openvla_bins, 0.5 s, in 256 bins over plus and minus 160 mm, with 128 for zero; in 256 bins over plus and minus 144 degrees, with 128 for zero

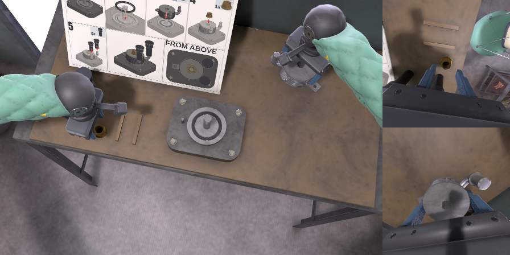R 286 -160 1082, -1 29 96, -70 -69 21, 92. L -240 -6 1018, -1 29 96, -27 92 -28, 48. Camera 1047, 1 -29 -96

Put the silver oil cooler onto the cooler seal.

83 147 92 128 137 156 190 128 128 128 128 128 128 111
